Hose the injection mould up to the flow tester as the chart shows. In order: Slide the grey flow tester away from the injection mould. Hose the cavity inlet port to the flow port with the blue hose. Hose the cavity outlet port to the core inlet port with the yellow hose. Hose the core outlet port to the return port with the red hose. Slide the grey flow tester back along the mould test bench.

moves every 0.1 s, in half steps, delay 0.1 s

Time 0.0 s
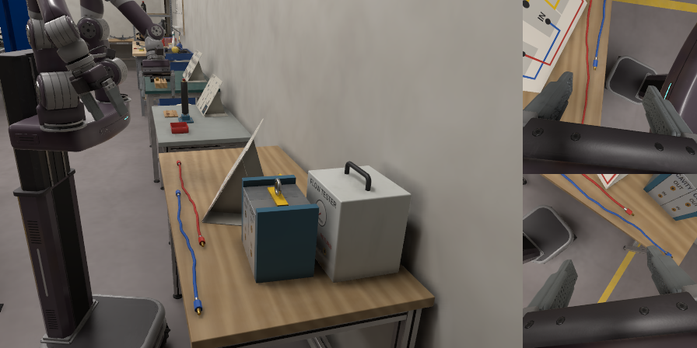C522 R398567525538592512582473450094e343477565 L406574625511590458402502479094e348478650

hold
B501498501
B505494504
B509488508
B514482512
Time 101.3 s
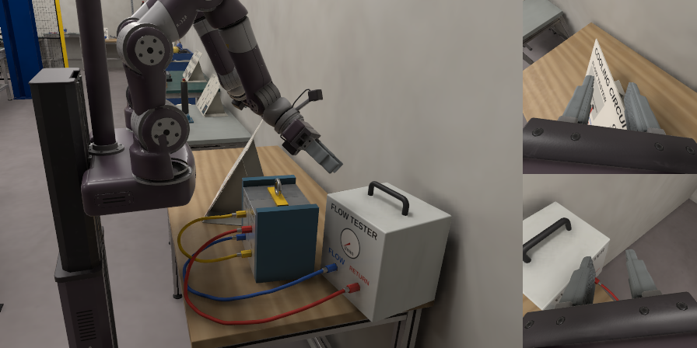C522 R545577464571555456467470410042e466488471 L493577610526555579582530452042e439488555

B542502537
B533501529
B523501520
B511500510
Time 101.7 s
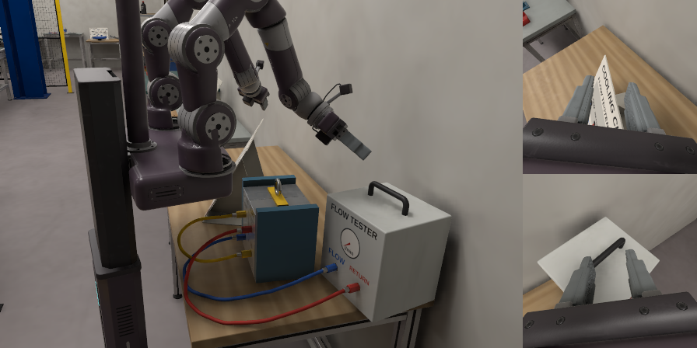C522 R564577485575555463477470408042e487487484 L497577624518555581587530461042e450487564

hold
hold
hold
hold
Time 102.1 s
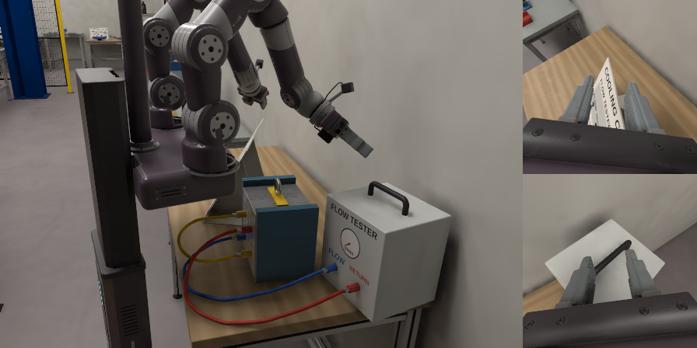C522 R564577486576555464478470407042e490487486 L496577625517555582587530462042e452487566

hold
L501500503
hold
hold
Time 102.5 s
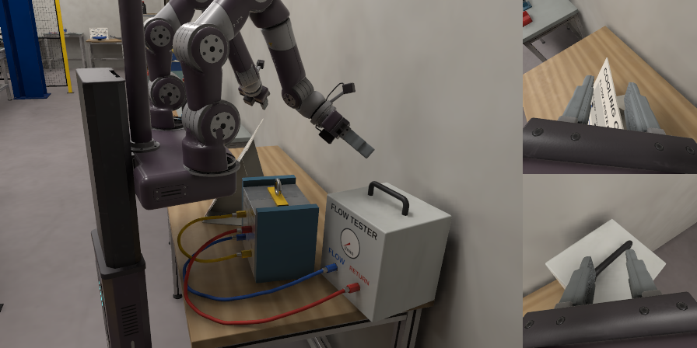C522 R565577487575555464478470407042e490488487 L497577626517555582587530462042e452488566

hold
R502500496498492499489 L506498485502506501489
R506500492495482496500e503496493 L516500470504514502500e510496491
R511500485492468494500 L529500445507524503500
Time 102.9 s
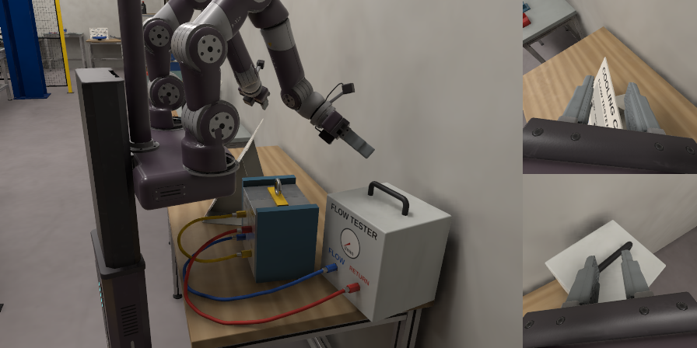C522 R566577486577554467481469407031e490488486 L498577624519555582586531459032e452488565

R515502480488456493500 L541502422512534503500
R517502477485446489500 L550504402514542504500
R515502476485442489500 L557502390515546505500
R511504479485440489500 L559504386515548506500
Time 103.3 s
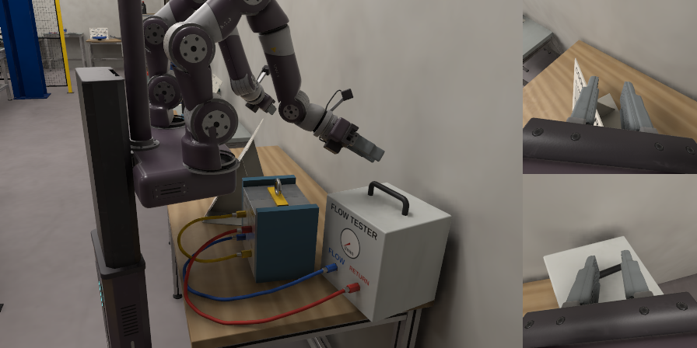C522 R570578482588546490511460409031e489489480 L507578606539548579571538441031e455488560

R511506481485440489500 L559504386515550506500
R511506481485440489500 L559504391515550506500
R511506479483440488500 L559506391513550506500
R510506478485442489500 L555506389513548506500
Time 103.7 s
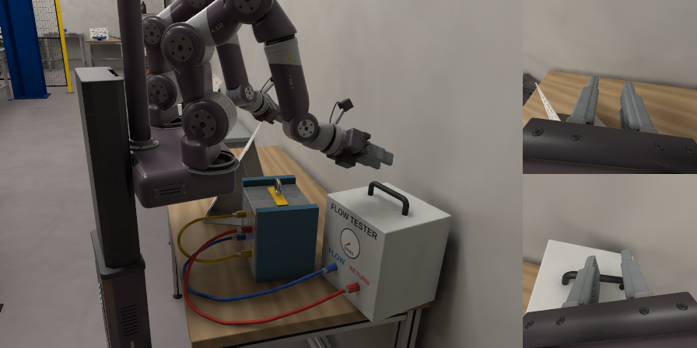C522 R573579477588540525544447428031e493493469 L520579581563542565544550425031e458491550

R508506477485442489500 L555506384515550505500
R506504476486442487500 L556504383515550505500
R506506476486440487500 L556504383515550506500
R504508476483440488500 L554506382515552506500
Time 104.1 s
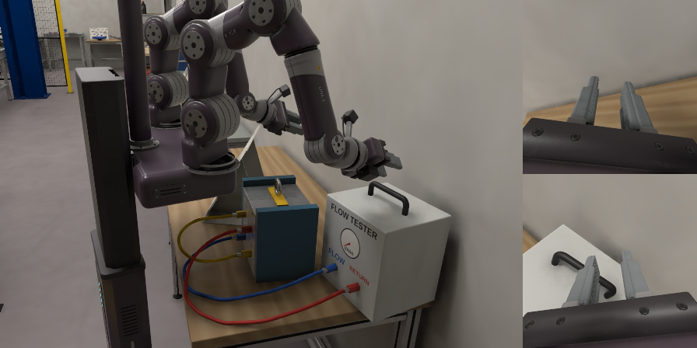C522 R575581471573537557564435460031e502498456 L533580555581538544514560421031e462495542

R502508475483442488500 L551506385513550506500
R502508475483442488500 L550506386513550506500
R500508474483442488500 L549506388513550506500
R500508474483444488500 L548506386515550506500
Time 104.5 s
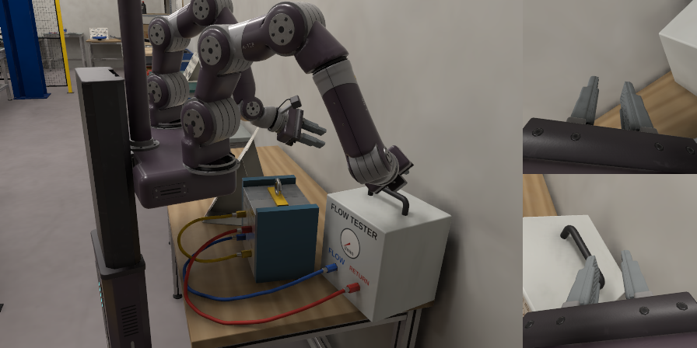C522 R576583465545541579568426500031e512505444 L545582529591539516483569429031e465498536

R500508476485452489500 L547506383515550506500
R499506482490464493500 L547504383515552506500
R498504490493478497500 L546506385515550506500
R499500497496490498500 L539504397513546506500
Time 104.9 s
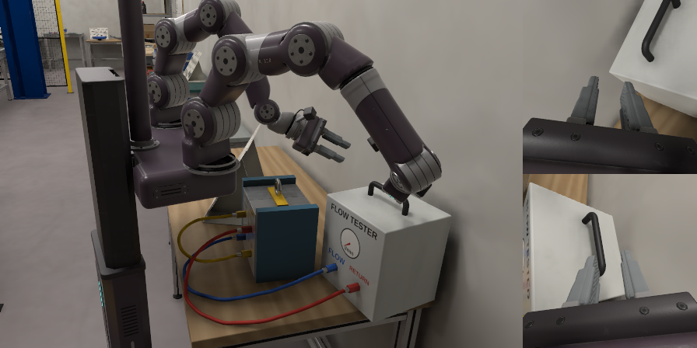C522 R577585460521547586558424528031e520513439 L556584503589543488457575449031e470502532

L532502412511540505500
L522502435507530503500
L513500460504520502500
L506496481502512501500
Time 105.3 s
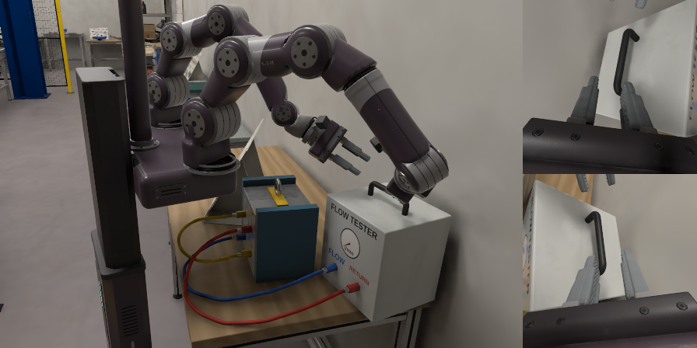C522 R577585459519548586557424530031e521514438 L563585486583548470444576468031e475506528

hold
hold
hold
hold
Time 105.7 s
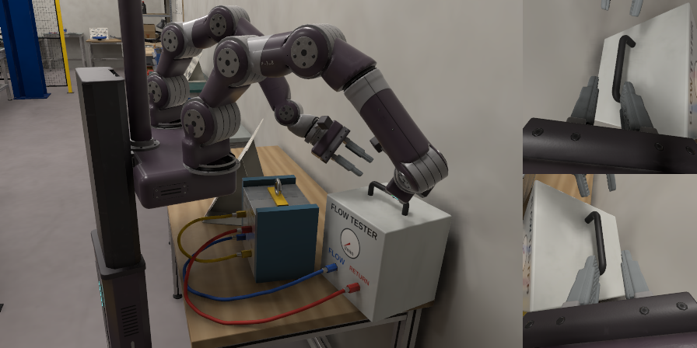C522 R577585459519548586557424530031e521514438 L564585485581548468443576470031e476507528

R495496502
hold
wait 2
R499504506501500498503e499512502 L501504498500500500503e500514500
R501512512 L508512497
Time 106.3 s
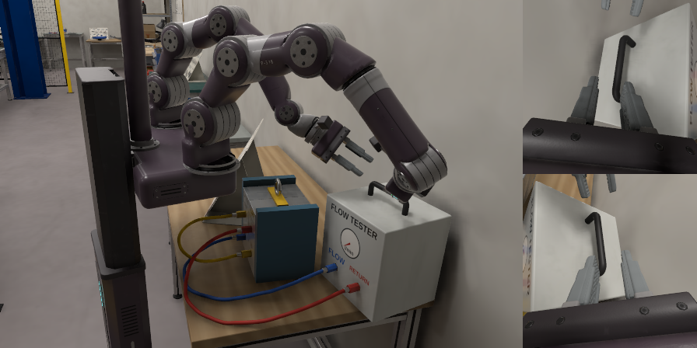C522 R577585460519548586557424530032e521513439 L564585484581548467443576470032e476507528

R502522521500502500500 L516522494498502499500
R505532528 L523526493
R506536531 L523530493
R506530527 L521526492501502498500
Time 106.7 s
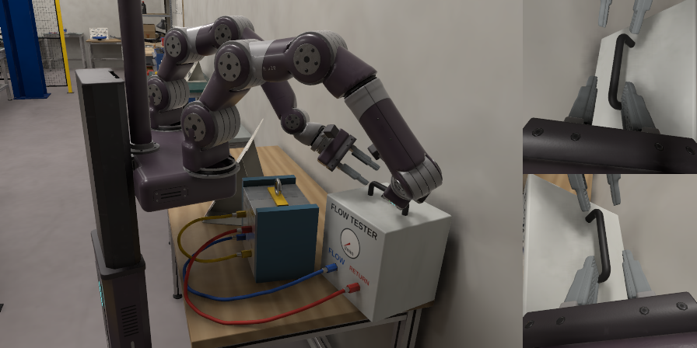C522 R578591465519548586557424530034e523517440 L568590483581548467443576470034e479513527

R504520521 L517520492
R501512518 L511510494
R499508517 L509506495
R500508515 L508506497498500499466
